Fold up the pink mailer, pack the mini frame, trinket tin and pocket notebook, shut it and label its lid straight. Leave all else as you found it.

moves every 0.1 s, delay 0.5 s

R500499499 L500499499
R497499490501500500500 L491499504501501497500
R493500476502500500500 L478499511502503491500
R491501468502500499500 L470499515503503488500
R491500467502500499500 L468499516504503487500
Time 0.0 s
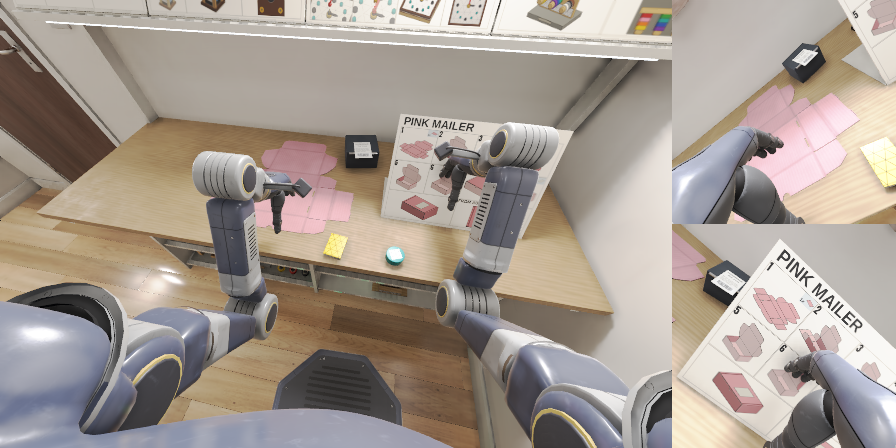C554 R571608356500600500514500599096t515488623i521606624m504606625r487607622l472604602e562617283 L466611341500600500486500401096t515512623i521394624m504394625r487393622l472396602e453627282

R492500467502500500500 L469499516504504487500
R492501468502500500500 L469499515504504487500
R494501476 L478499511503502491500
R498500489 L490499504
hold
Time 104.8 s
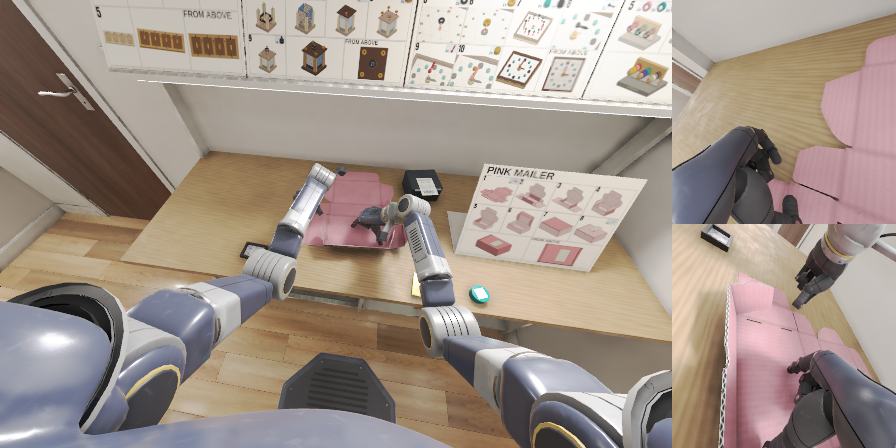C553 R525672363500600500422500562072t515488623i516607623m506543574r490540566l479539559e554625274 L476669389508599489565486425025t516481607i516426608m506456574r490459566l479461560e464614299

hold
hold
hold
Ri501500500
hold
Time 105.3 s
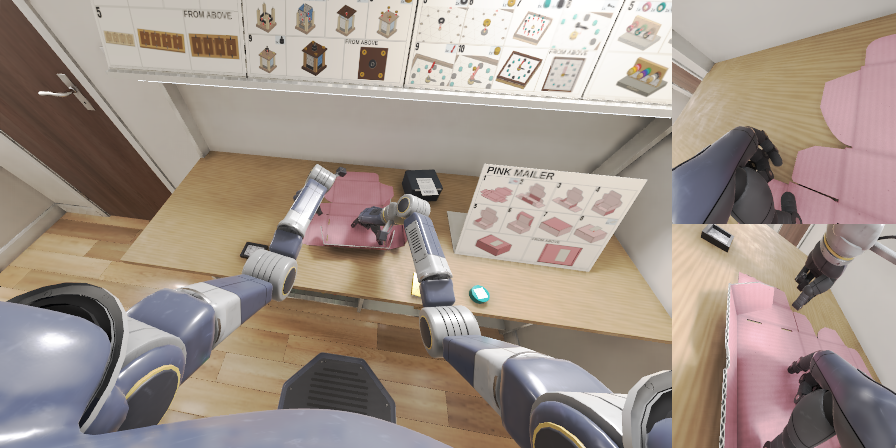C553 R525672363500600500422500562072t515487623i515607623m506543574r490540566l479539559e554625274 L476669389508599490565487425018t517477606i517431607m506456573r490460565l478461559e464615299

L500504500
Ri500501500 L500512501
L500515501
L500512501
Rt500507502 L502508500
L506503499
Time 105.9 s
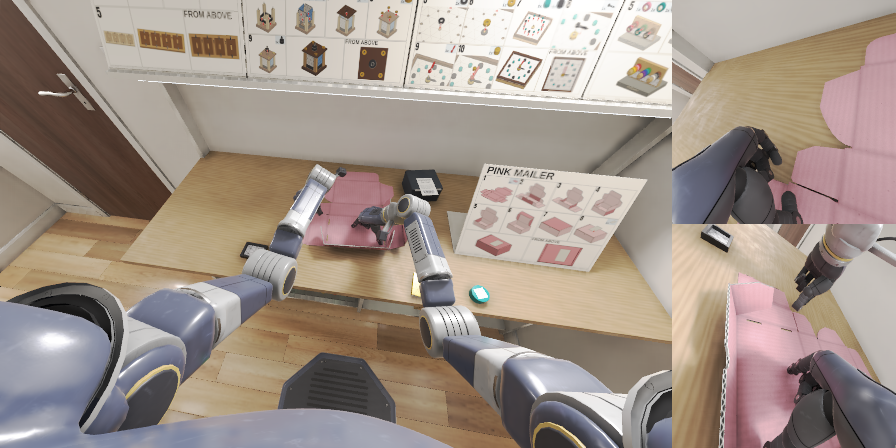C553 R525672364500600500422500562072t515487623i515605624m506543574r490540566l479539559e554625274 L476670389508599490565487425021t517478606i517428607m506456574r490460566l478461560e464614299

L508502499
L508501499i500500501
Ri500499500 L506501499
Li500501501
L503501499
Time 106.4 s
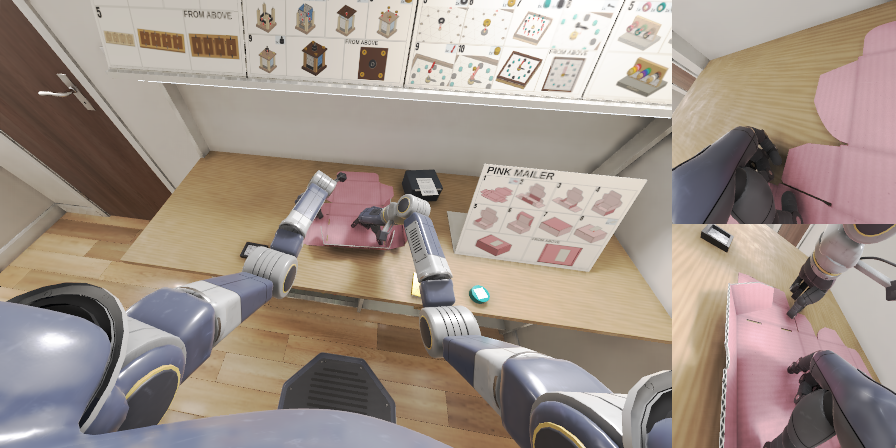C553 R525672364500600500422500562072t515488623i515606623m506543574r490540566l479539559e554625274 L477676390508599490565487425021t517478606i517428607m506456574r490460566l478461560e464613300

L503499499
Ri501499501 L503495499i500503500
L502491499
Ri501498500 L504486499i501504499
Rt500508502 L507482499i501505499
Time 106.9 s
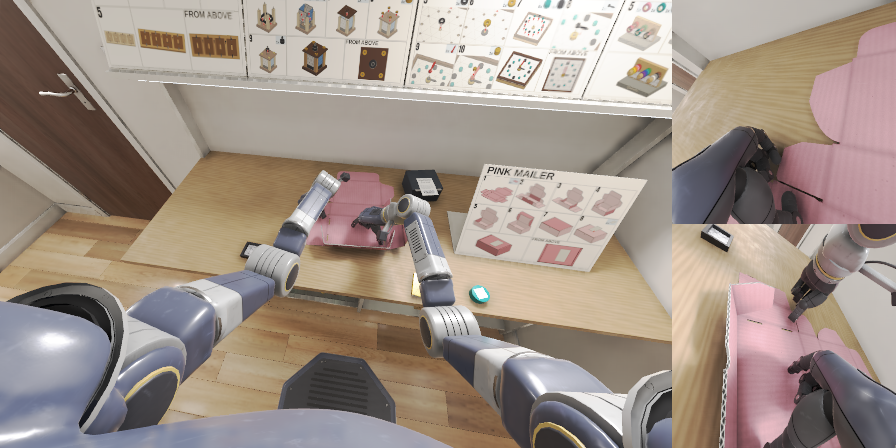C553 R526672364500600500422500562072t515487623i515606623m506543574r490540566l479539559e554625274 L479675390508599490565488425022t517478606i516426608m506456574r490460566l478461560e466613301

L511480498
Ri501497501 L516480498i501505498
Ri501494502 L520482497i501505498
Ri501492503 L524485497
Rt500509503i501490504 L525491496500502500500
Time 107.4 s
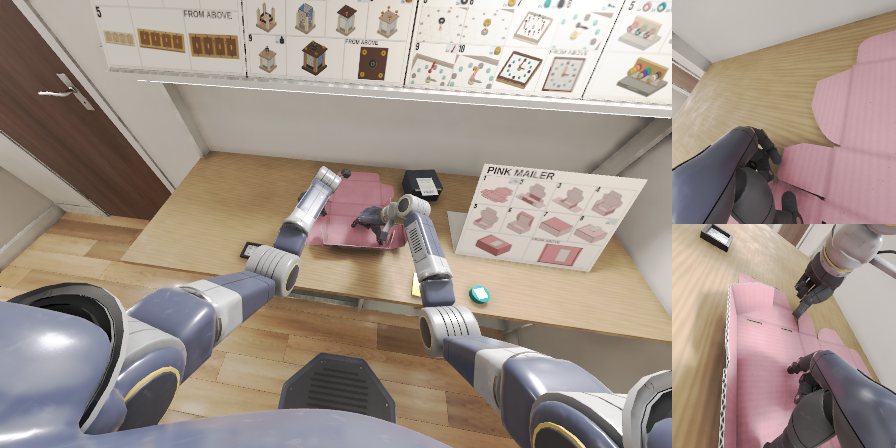C553 R526672364500600500422500562073t515487623i515606623m506543574r490540566l479539559e554625274 L481669390508599490565487425022t517479606i516426609m506456574r490460566l478461560e466613300

Ri501488504 L524498495502506501500
Ri501487504 L523505496502510502500
Ri501488503 L522509496501513501500i500500501
L520511497500516500500i500499501
L515514497500516500500
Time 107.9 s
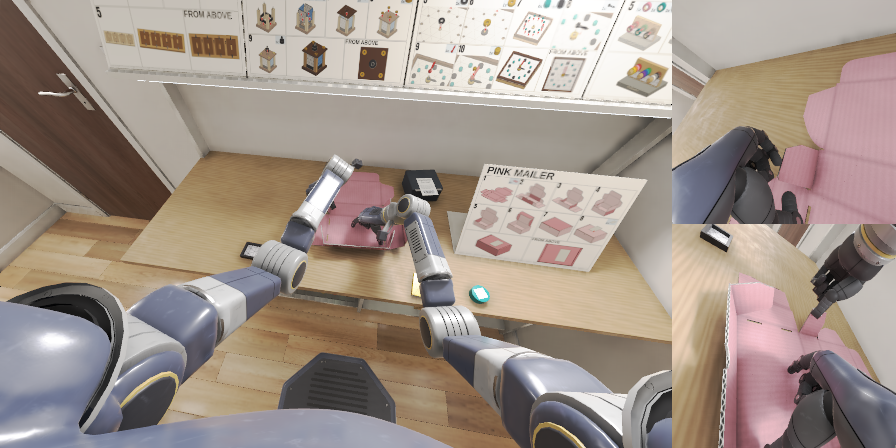C553 R525672364500600500422500562072t515487623i515605624m506543574r490540566l479539559e554625274 L491661389508599490564488424020t517478606i517431607m506456574r490460566l478461560e471610301

L511516497500516499500i500498500
Rt499510503 L508517498500516499500i499498500
L500503500i499498500
Rt500511503 L487479501500498500500
Ri501489502 L475466502500489500500
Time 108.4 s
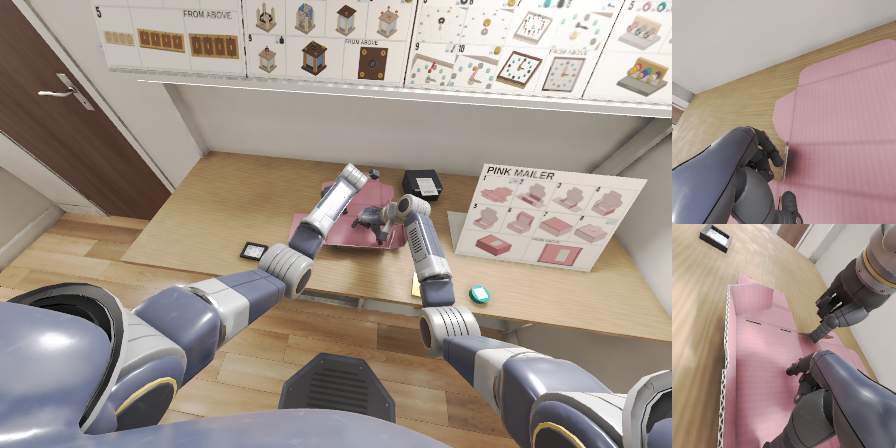C553 R525672364500600501422499562071t515487623i515603625m506543574r490540566l479539559e553625274 L502666387503600491543490410020t517478606i517431607m506456574r490460566l478461560e472611299

Rt499511503 L464469503500483500500
L458480497500483500500
L456493486499487500500
L455502479498491499500
Rt499511503 L455502478499492499500
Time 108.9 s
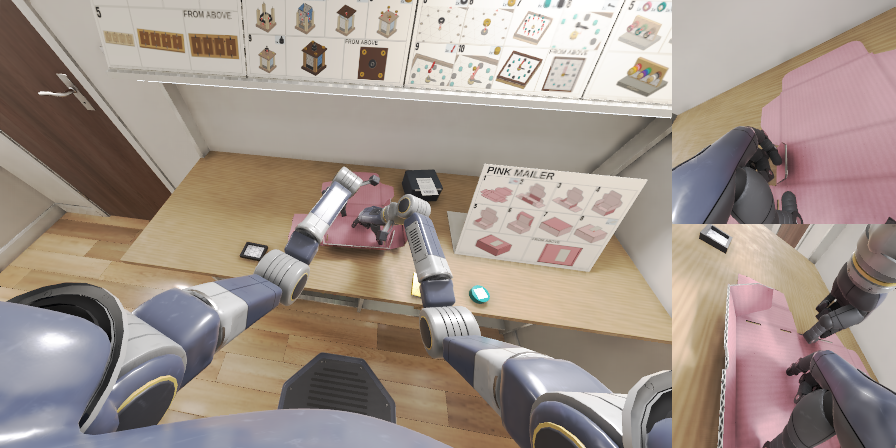C553 R525672364499600501422499562071t515487623i516603625m506543574r490540566l479539559e553625274 L498662387503600491537490408021t517478606i517428607m506456574r490460566l478461560e469614297

Ri500489503 L455504478499492500500
L455508477498493500500
L463519479498494500500
Rt500511503 L476534484499496500500
L488532490
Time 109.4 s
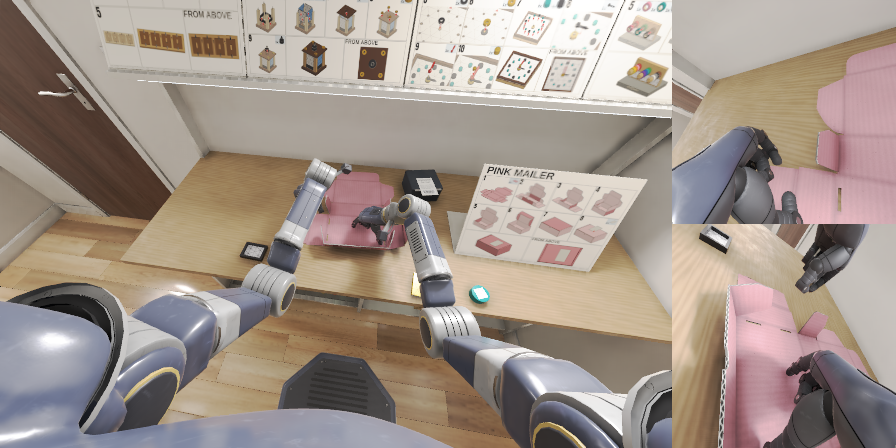C553 R525671364499600501422499562070t515487623i516602624m506543574r490540566l479539559e554625274 L474657380507599491557488419021t517478606i517428607m506456574r490460566l478461560e461622290

Ri501490502 L496516496
Rt500511503
hold
hold
hold
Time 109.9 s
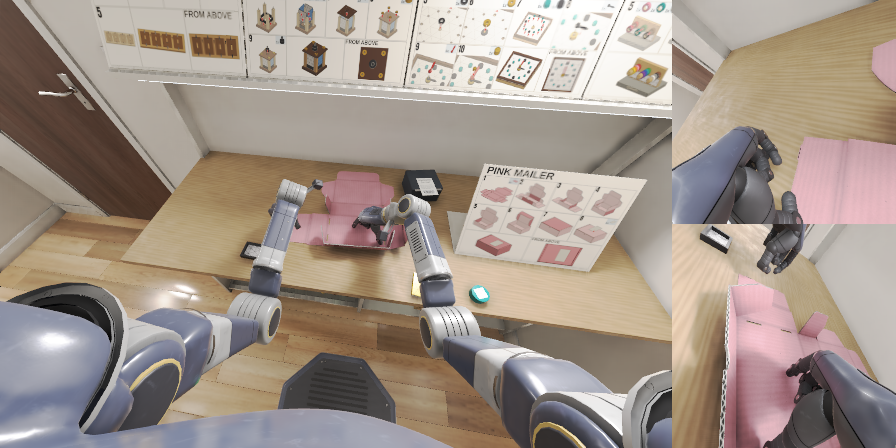C553 R525671364499600501422499562069t515488623i515601625m506543574r490540566l479539559e554625274 L458669371509599490565486425021t517478606i517428607m506456574r490460566l478461560e455629279

hold
hold
hold
Ri501490502
hold
Rt500511503
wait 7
Rt501510502
hold
hold
hold
hold
Rt500510503
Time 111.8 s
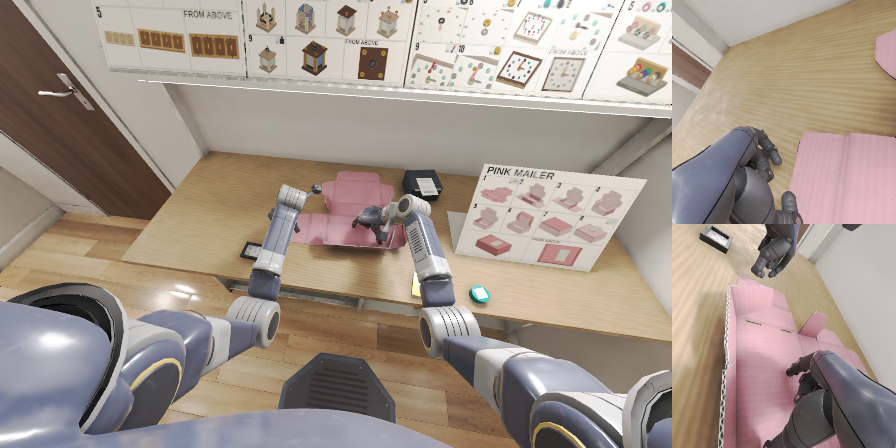C553 R525671364499600501422499562069t515488623i515602625m506543574r490540566l479539559e554625274 L457670371508599490565487425021t517478606i517428607m506456574r490460566l478461560e455629279

hold
hold
hold
hold
hold
hold
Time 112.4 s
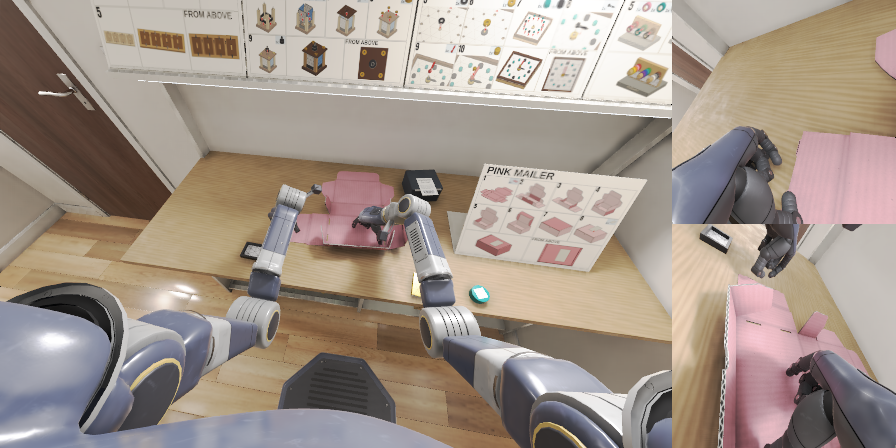C553 R525671364499600501422499562069t515488623i515601625m506543574r490540566l479539559e554625274 L457670371508599490565487425021t517478606i517428607m506456574r490460566l478461560e455629279

Rt500509502
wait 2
L501507501
Rt500509502 L501514503
L501514502
L501510500
L505505499
Rt501508502 L509502499
L510501499i500500501
Rt501508502 L508501499
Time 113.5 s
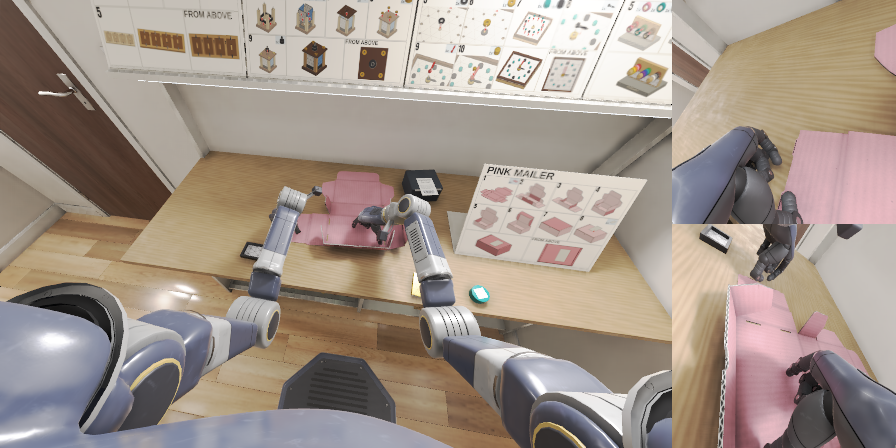C553 R525671364499600501422499562069t515488623i515601625m506543574r490540566l479539559e554625274 L458674371508599489565487425021t517478606i517428607m506456574r490460566l478461560e455629279

Rt501507502 L507502499
Rt500506501 L506501499
L505500499i500503500
L504497500
Rt500506501 L504493500i501505500
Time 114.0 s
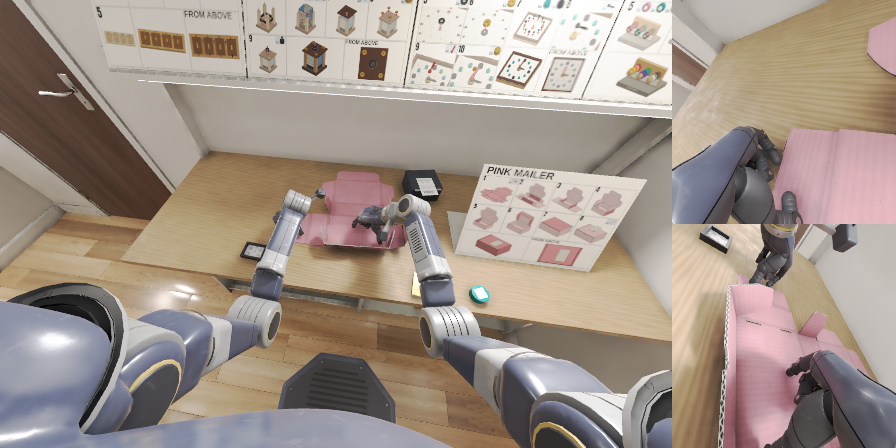C553 R525671364499600501422499562069t515488623i515601625m506543574r490540566l479539559e554625274 L460675371508599490565487425022t517478606i516427607m506456574r490460566l478461560e456629280

Rt500505501 L504488500
L506484499500498500500i501506498
Rt500503500 L510481500500495500500i501507498
L515480500500494499500i501507497
L519481500500493499500i501508497
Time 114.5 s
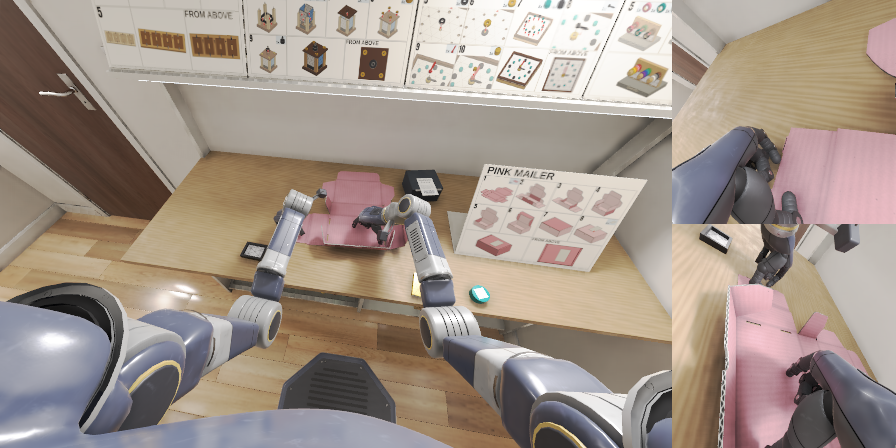C553 R525671364499600501422499562069t515488623i515601625m506543574r490540566l479539559e554625274 L461674371508599490565487425023t517479606i516425609m506456574r490460566l478461560e456628280

Rt501504501 L521484500500492500500
L522487499499492500500i501507498
Ri502491502 L523492499499491500500i500501500
L524496499500491500500i499497501
L523499499500492500500i499496501
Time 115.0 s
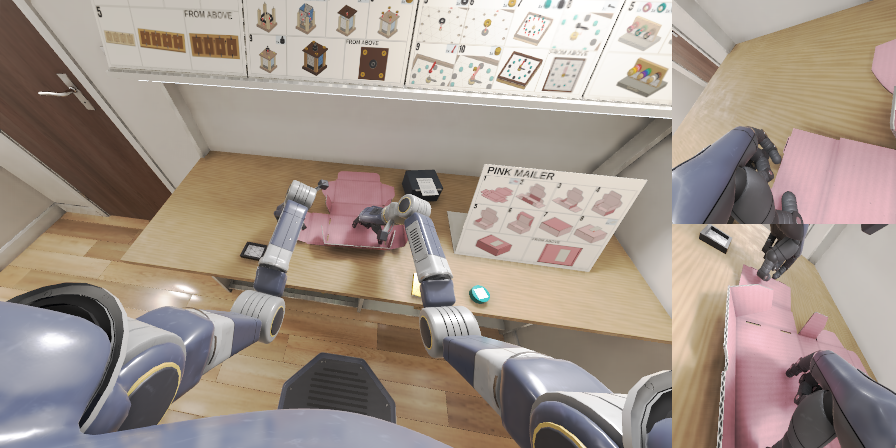C553 R526671364499600501422499562068t515488622i515600625m506543574r490540566l479539559e554625274 L464665371509599491572487431023t517479606i516426608m506456574r490460566l478461560e459626283

Ri501491502 L520501500500493500500
L511502500500494500500
Rt500503500 L500502500500496499500t500496500i501504500
L488503502t500495500
L480505503499499498500i500505500
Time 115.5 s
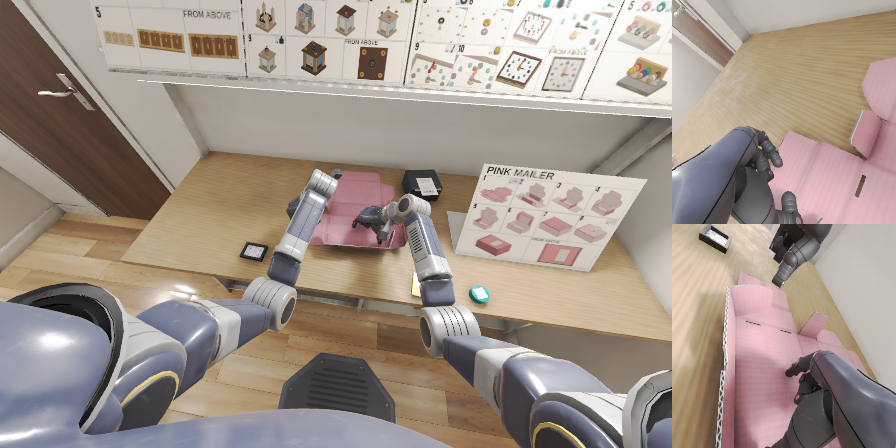C553 R525671364499600501422499562067t516489623i516600625m506543574r490540566l479539559e554625274 L477661371511599492583487445021t517478606i517430607m506456574r490460566l478461560e465622288

L486503502t500497500i500503500
hold
Rt500503501 L500500500t500498500
Ri501491502 Lt500501500i500502500
Lt500497498i501505498m500500498r500500498l501500498
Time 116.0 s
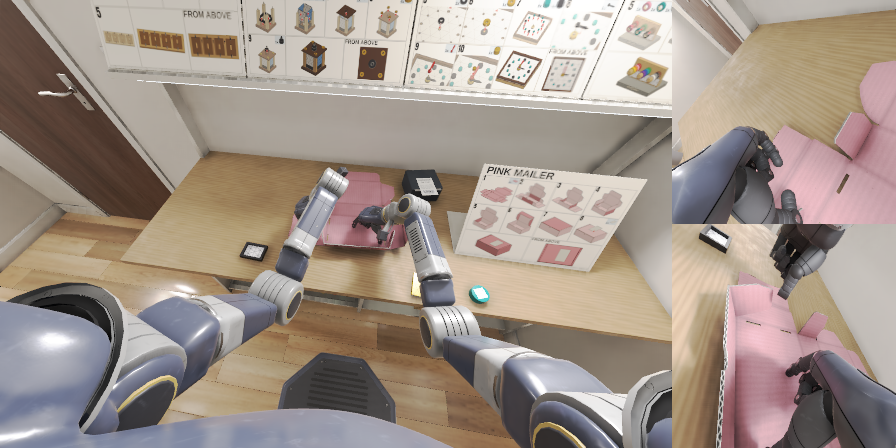C553 R525671364499600501422499562068t516489622i516600625m506543574r490540566l479539559e553625274 L477662372512599493586486451015t517475606i518432607m506456574r490460566l478461560e465621289

Lt500496500i500505500m500500501r499500500l501500500
Li500504501m500500501
Lt500497501i500503501r500500501l500500501
Li500505500
Lt500497500i500505500
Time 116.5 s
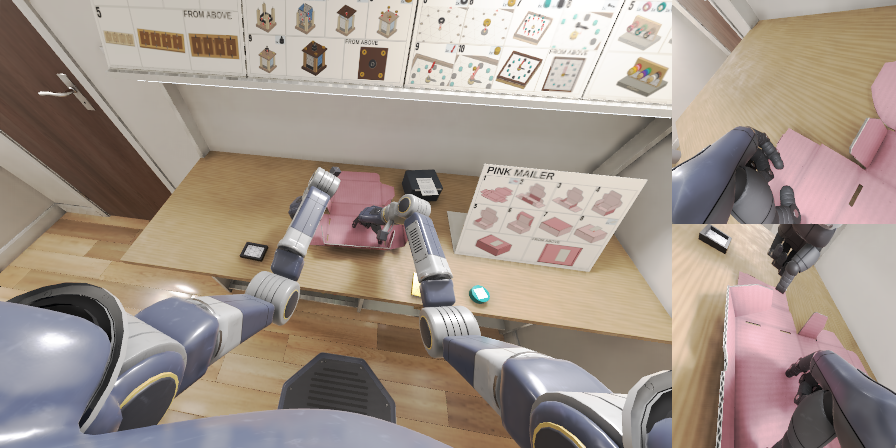C553 R525671364499600501422499562068t515489622i515600625m506543574r490540566l479539559e554625274 L475663372513599492586485451011t517472606i518436607m506456573r490460566l479461559e465621289

Lt500497500i500505500
Lt500497500i500505500
Lt500497500i500505500
Lt500497500i500503500
Lt500497500
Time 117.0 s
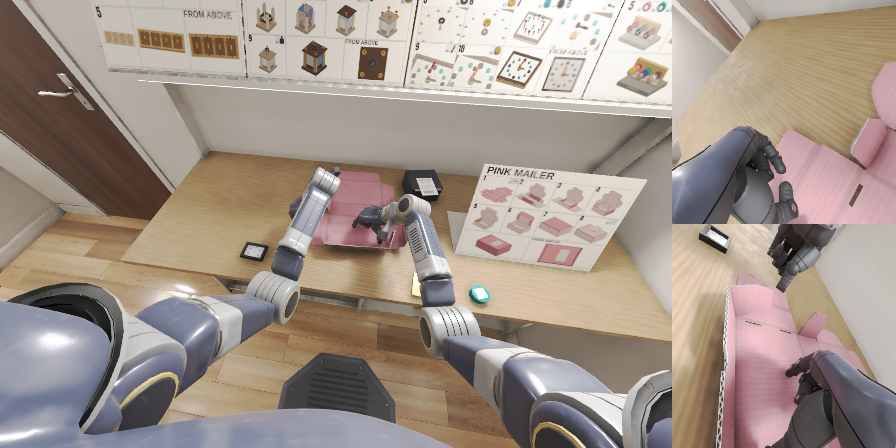C553 R525671364499600501422499562067t515489623i515600625m506543574r490540566l479539559e554625274 L475663372513599492586485451002t517466606i518443608m506457574r490460566l479461560e465622289

L502499499501500501500t500496500
L510497499503500506500t500495500
L518497499506500511500t501499499i501503499
L520500498508500514500t501495496i501507496m500500498r500500498l500500498
L517502498507500513500t501490493i502511492m500500497r500500497
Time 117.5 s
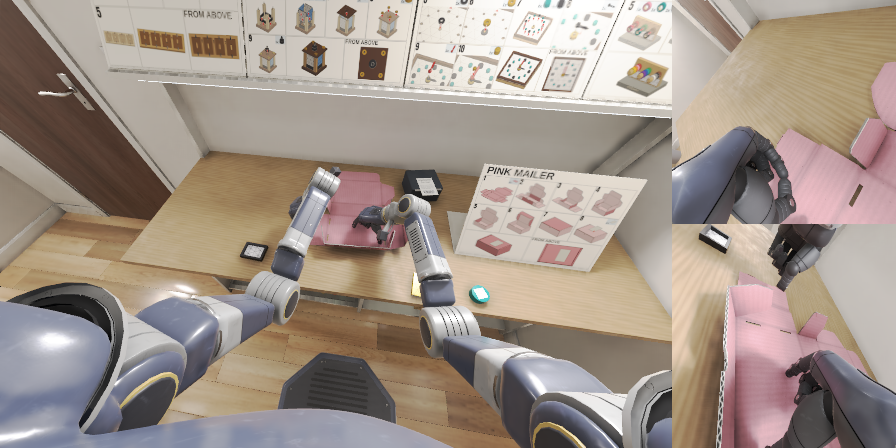C553 R525671364499600501422499562067t515489623i515600625m506543574r490540566l479539559e554625274 L475663372513599493586485451000t517462607i519448608m506457574r490460566l479461560e465622289

L507497499503500505500t502488493i503511492m500500497r500500497l501500497
L499489500499500497500m500500497r500500497
L495483500495500492500m500500497r500500497l501499497
L497480500494500490500m500500497r500500497
L503481499496500493500m500500497r500500497l500500498
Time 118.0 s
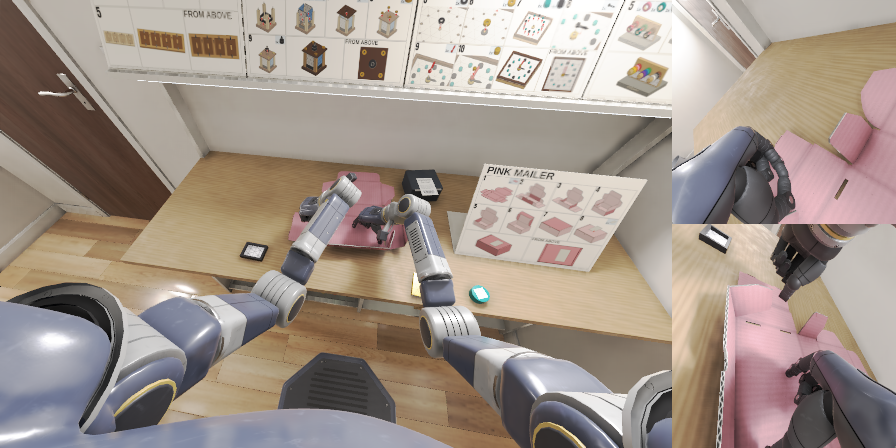C553 R525671364499600501422499562067t515489623i515600625m506543574r490540566l479539559e553625274 L482662372494600503587507451000t517460606i519449608m506457572r490460564l479461558e469621289

L510484499m500500497r500500497l500500498
L519489498501500501500m500500497l500500498
L525492498502500503500m500500497r500499498l500499498
L527496498502500504500
Rt500503500 L524499498502500504500m500499499
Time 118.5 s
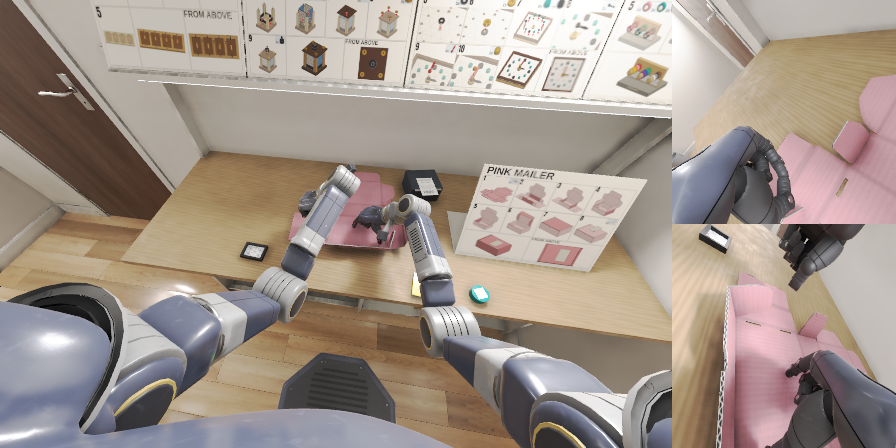C553 R525671364499600501422499562067t515489623i515600625m506543574r490540566l479539559e554625274 L482654372505600497587494451000t517460606i519450607m507456568r490460560l479460554e469619291

L506499498t501494496i501504496m500500502r500500501l500500501
L485496500t501498498i500499499m500501507r499499504l500501503
L474496502500500500500t500510500i498486500m500501505r500501505l501502506
L476497503t499519501i497478501m500500503l500501505
L486498502t498520502i497479501m500500502r500500502l500500504
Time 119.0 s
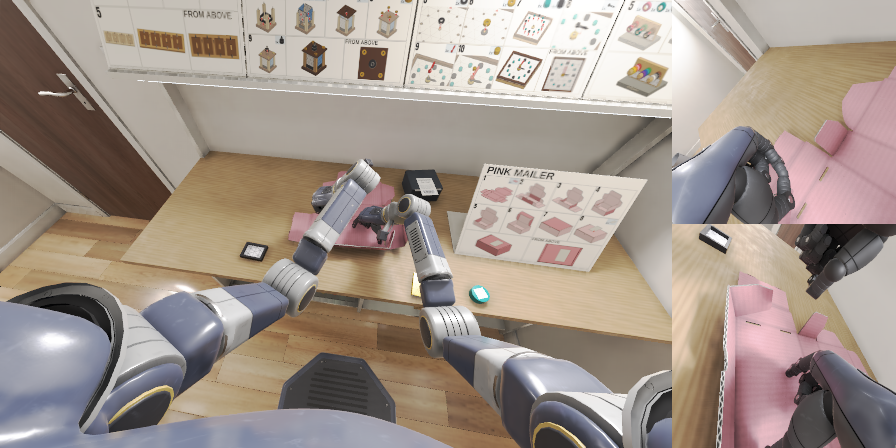C553 R525671364499600501422499562067t515489623i515600625m506543574r490540566l479539559e553625274 L494650371500600500587500451000t517460606i519450607m507456564r490459557l479459552e476615293

Rt501503500 Lm499500505r500500502l500500502
L499500500t500506500r500500502
Lr500500502
Rt501503501 Lr500500502
L500500499
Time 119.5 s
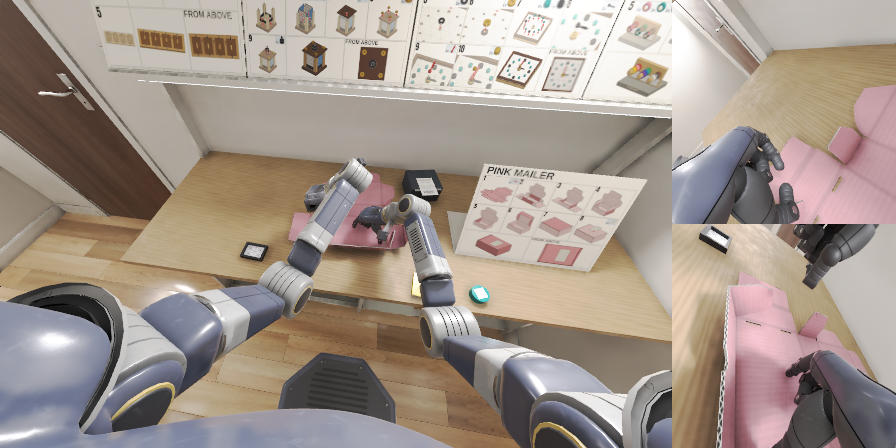C553 R525671364499600501422499562067t515489622i515600625m506543574r490540566l479539559e554625274 L485648372500600500587500451019t516476607i517429608m507457570r490460563l478461558e472617292

hold
L497496500500504500500t499505503i499495504
L489483504501516501500t499506505i499494505
L485474507502528502500t499504503i500496503
Ri500491502 L491479510504534504500t499504505i500496505
L500489512505535506500t500505506i500495507
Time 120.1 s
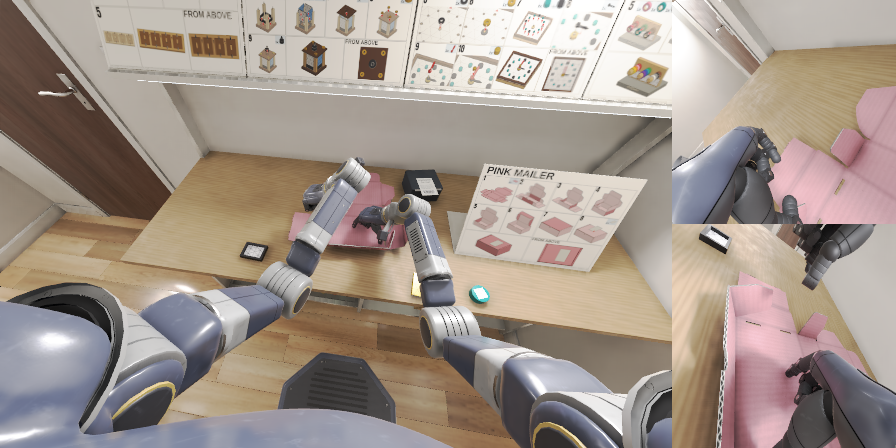C553 R525671364499600501422499562067t516489622i515600625m506543574r490540566l479539559e554625274 L485648372499600500587500451027t517482607i516424608m506457574r490460566l479461559e471617292

L506494513506536506500t500504507
L508496513506536505500t500502504i500497505
Rt502503501 L508496513506536506500t500502504
L507496514506536506500t500502504i500497505e482504497
L507496514506536505500t500503505
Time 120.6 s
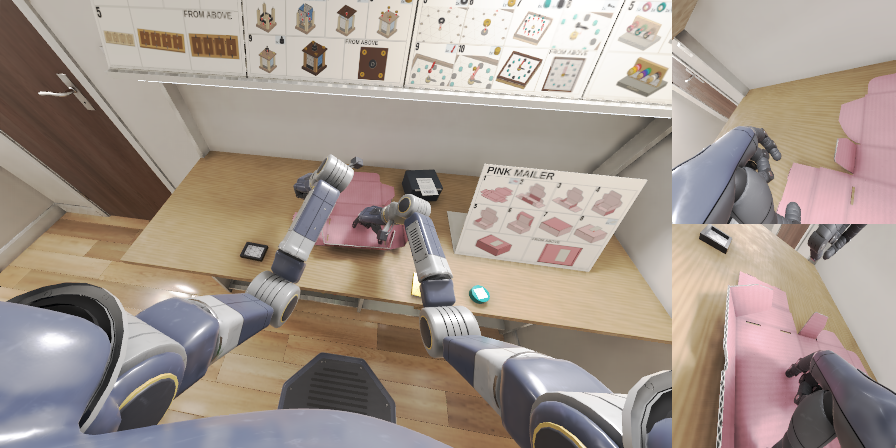C553 R525671364499600501422499562067t515489622i515600625m506543574r490540566l479539559e554625274 L481639377495600506552508415039t515490614i515415617m506457574r490460566l479461559e463623288

Ri501492502 L507497514506536505500t500504503i500497502
Rt502503500 L507498513506536506500t502504502
L506499513506536506500t502504501i500497501
Rt503502500 L505503513506536506500t499503500i500498500
Ri501493501 L504509511507536507500i500499500
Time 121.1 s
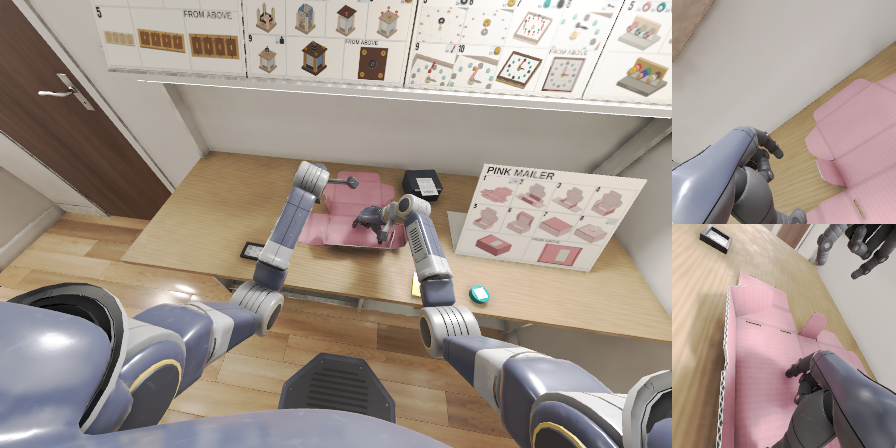C553 R525671364499600501422499562067t515489623i515599625m506543574r490540566l479539559e554625274 L485637385493597522484520403047t515495623i515410625m506457574r490460566l479461559e454626285

L502519506508535509500
L501524502508530509500
L501515500505517505500
L501504500
Ri501492502
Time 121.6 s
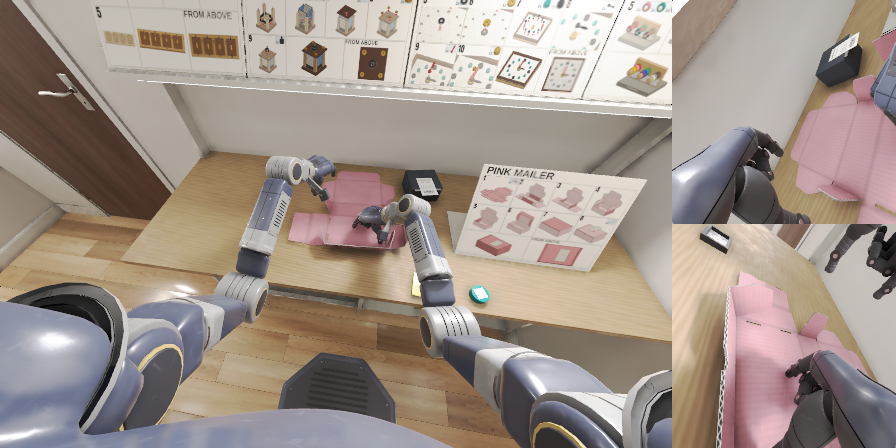C553 R525671364499600501422499562067t516489622i515600625m506543574r490540566l479539559e554625274 L489638393500593536424524439053t515500624i515407625m506457574r490460566l479461559e446622292

hold
hold
hold
hold
hold
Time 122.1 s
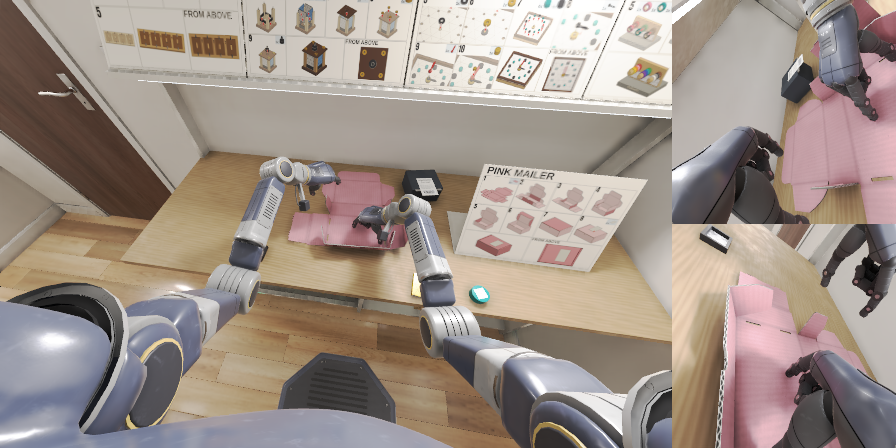C553 R525671364499600501422499562067t516489622i516600625m506543574r490540566l479539559e554625274 L489644394504590542409520465054t515500624i515406625m506457574r490460566l479461559e444621294

hold
hold
hold
Ri500492502
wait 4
Ri501493501
hold
Ri501494501
hold
Ri501493502
hold
Ri501492502
hold
hold
hold
Ri500493501
hold
hold
hold
Ri501492502
hold
hold
L486498495495485496500t500497500i500502500
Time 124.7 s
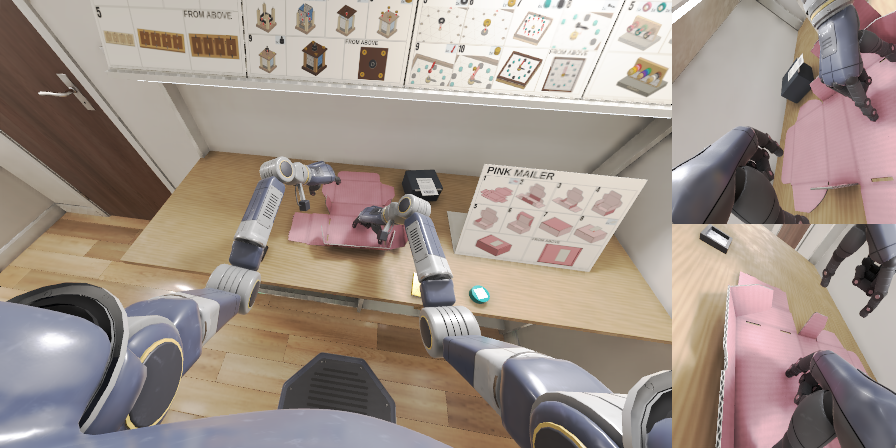C553 R525671364499600501421499562067t516489622i515600625m506543574r490540566l479539559e554625274 L489644394503590542409520464054t515500624i515406625m506457574r490460566l479461559e444621294

L473496490489470492500t500495498i500505497
Ri500492502 L469495488488466491500t500494496i500505497
L470497488488465492500t500494493i500506493
L473501487487464492500t500496494i500505493
L477505486486464493500t500495492i500504492
Ri501493501 L481509485486465495500t500495491i500504492
L483512484486465496500t501495492i501504493
Ri501494501 L484515484486464496500t501495495i501504495
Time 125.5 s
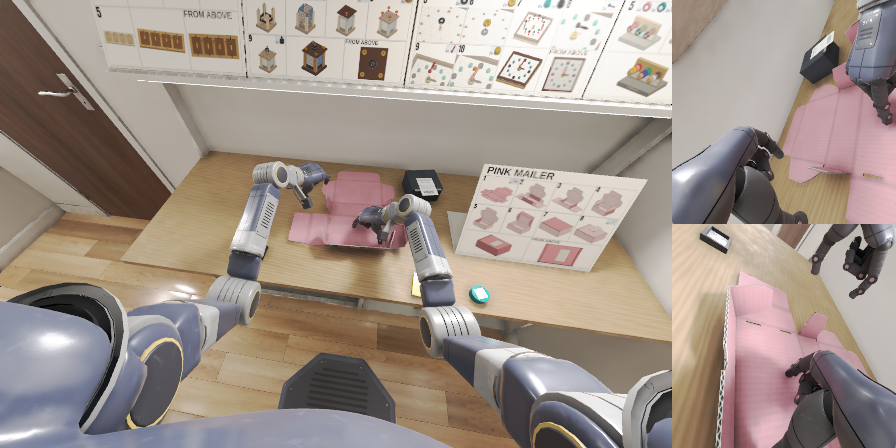C553 R525671364499600501422499562067t516489622i515599626m506543574r490540566l479539559e554625274 L478643389499596529434521428044t515494621i515412622m506457574r490460566l479461559e445626286

L485516484486464497500t501496497i501504497
Ri501493502 L485519483485465497500t500496499i500504499
Ri501492502 L486524484486465496500t500495499i500505500
L489537489489468497500t500498500i500501500
L492544493493474498500t501495499i501505499m501500498r500500498l500500499
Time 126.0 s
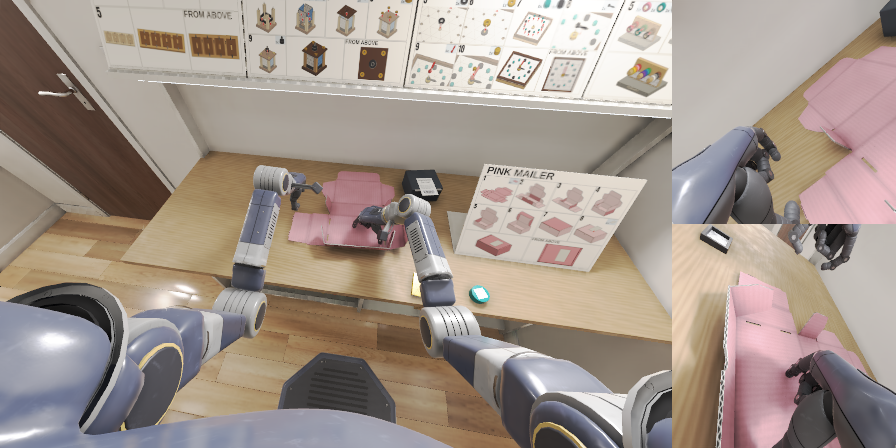C553 R525671364499600501421499562067t516489622i515600625m506543574r490540566l479539559e554625274 L466648380500600502497502400032t516485608i516421609m506457574r490460566l479461559e449627283

L496530496497485499500t500501500i500502500m500499500r499500500l500500501
Lt500497499i501506498m500500499r500500499l500500499
Lt500500501i500499500m500500501r500500501l500500501
Lt500498500i500502500m501500500l501500500
L500500500t500501500i499498501m500500501
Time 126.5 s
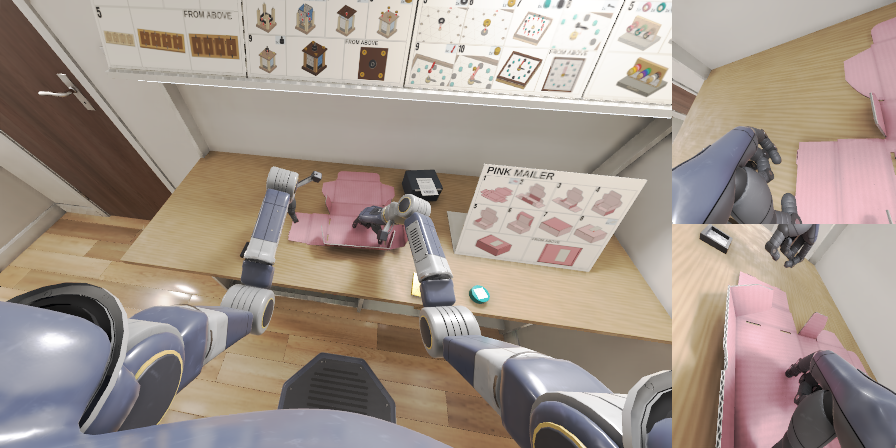C553 R525671364499600501422499562067t516489622i516600625m506543574r490540566l479539559e554625274 L459666372514597482560477423022t516479606i517427607m506457574r490460565l479461559e452626285

hold
hold
Li500499500
hold
hold
hold
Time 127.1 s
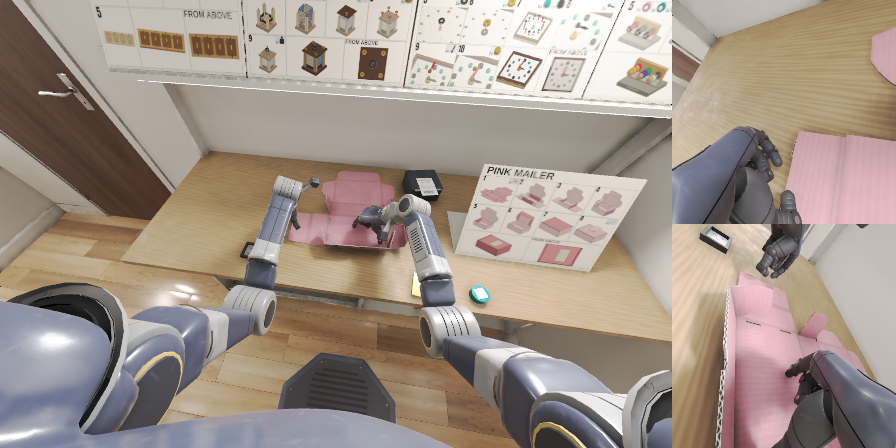C553 R525671364499600501422499562067t516489622i516599625m506543574r490540566l479539559e554625274 L459668371515597482563477426020t516478606i517429607m506457574r490460566l479461559e453626284

Ri500492502
hold
Ri500493501
hold
hold
Ri501494501
Ri501493502
hold
Ri501492502
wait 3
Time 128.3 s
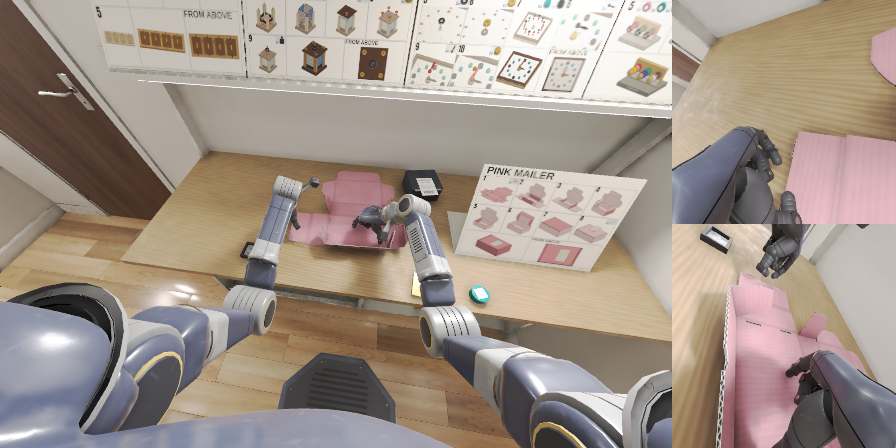C553 R525671364499600501421499562067t516489622i515600625m506543574r490540566l479539559e554625274 L459668371515597482563477426020t516478606i517428607m506457574r490460566l479461559e453626284

Ri500493501
L500504499
L499512499499500499500
L500516499
Ri501492502 L501514499500500500500
L504508499
L507503499
L508500499
L507498498
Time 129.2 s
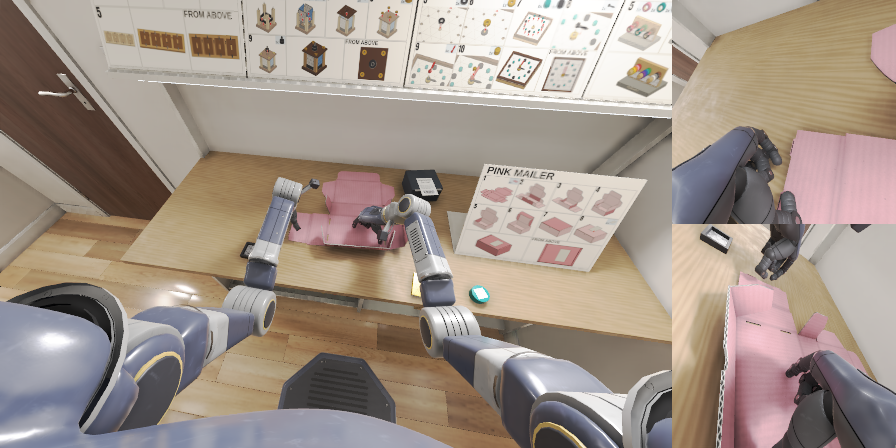C553 R525671364499600501421499562067t516489622i515600625m506543574r490540566l479539559e554625274 L459673371516597481563476426021t516478606i517428607m506457574r490460566l479461559e452627284

L507497498i500500501
L505495499
L503491500501498501500
L503488500502496502500
L506487499503494503500i500501499
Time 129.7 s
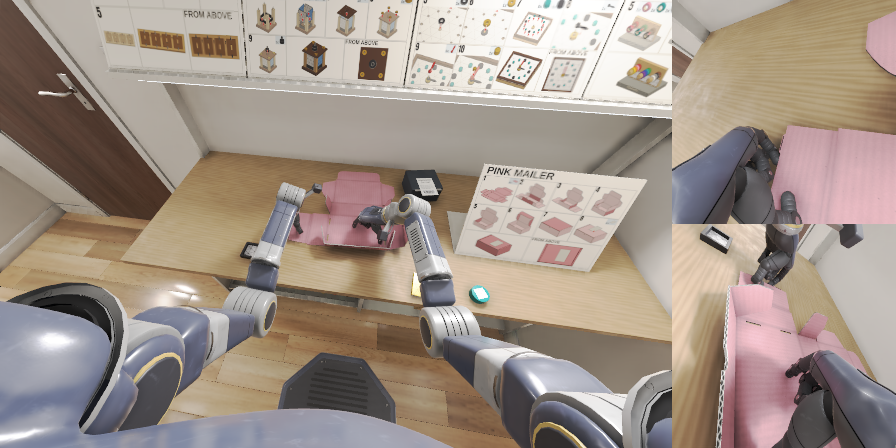C553 R525671364499600501422499562067t516489622i515599625m506543574r490540566l479539559e554625274 L461675371515597482563476426021t516478606i517428607m506457574r490460566l479461559e453627284

L510485499503492503500
L515483500503491503500
L518482501503491503500
L521486500502491503500
L525492498501491502500i500503499
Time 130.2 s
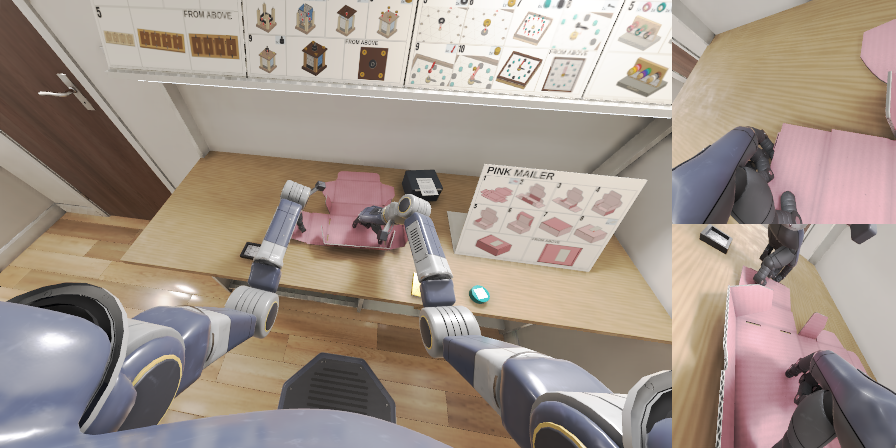C553 R525671364499600501422499562067t516489622i515599625m506543574r490540566l479539559e554625274 L464670371514598484566479428021t516478606i517428608m506457574r490460566l479461559e455627284

L527497498500492500500
L525500499500493500500i501504499
L517500500500494500500i501504499m500499501
L506500501500495499500
L494502502499497499500t501496500i500500499
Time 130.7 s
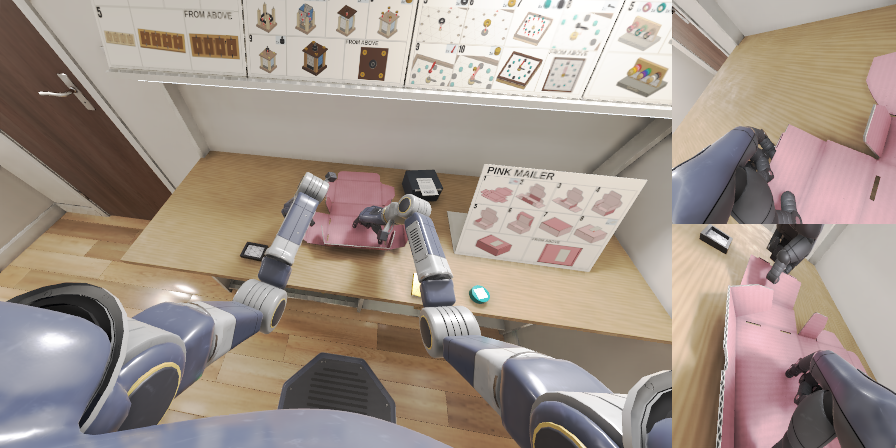C553 R525671364499600501422499562067t516489622i515599625m506543574r490540566l479539559e554625274 L472662371510599492579487440022t516478606i516426608m506457574r490460566l479461559e460624288

L483505503499499499500i500499500
L483505503499500498500t501496500
Lm500501500
L498501500t500498500
L500500500t500501500
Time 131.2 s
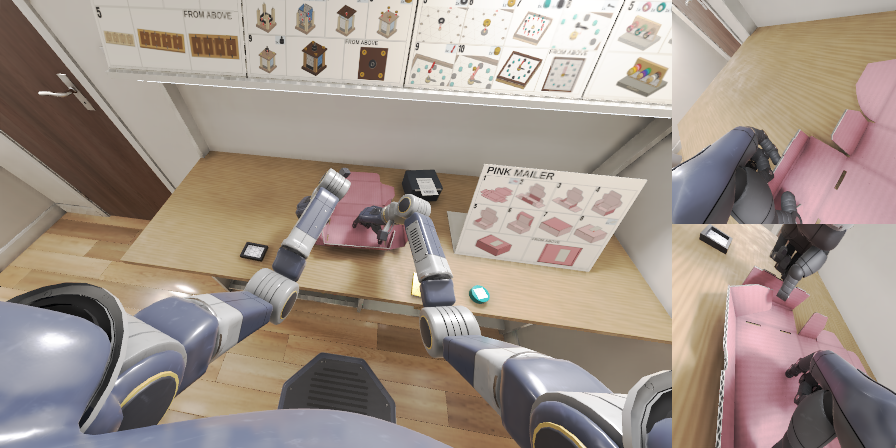C553 R525671364499600501422499562067t516489622i515599625m506543574r490540566l479539559e554625274 L480661371512599493586487450021t516478606i517429607m506456574r490460566l479461559e464621291

Lt499500499i500503499m500500499
Lt500496498i501507498m500500497r500500498l500500498
Lt501491497i502511496m500500497r500500497l500500497
Li502510497m500500497r500500497
Lt500493498i501508498m500500497r500500497l501499497
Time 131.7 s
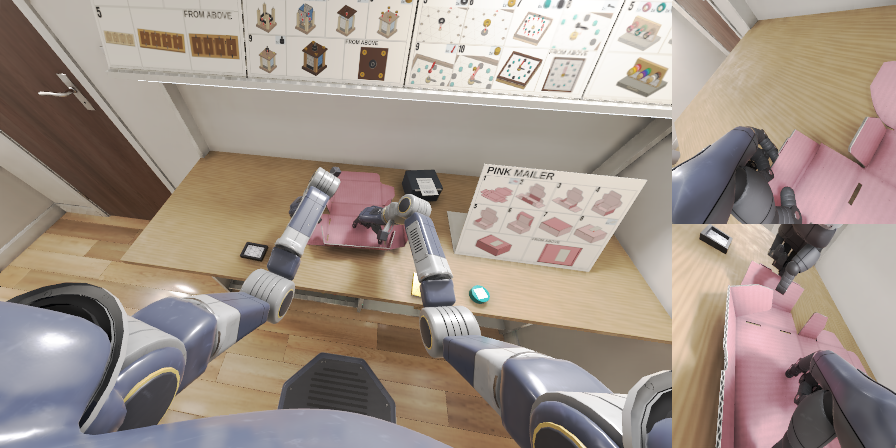C553 R525671364499600501422499562067t516489622i515599625m506543574r490540566l479539559e554625274 L475663372514599492586484451016t517473606i517427607m506457574r490460566l479461559e462622290

Lt501495499i501506499m500500497r500500497
Lt501495499i501506499m500500497r500500497l501499498
Lt501495499i501506499m500500497r500500497l500500498
Lt500495499i501506499m500500497l500500498
Lt500495499i501507499m500500497r500499498l500500498
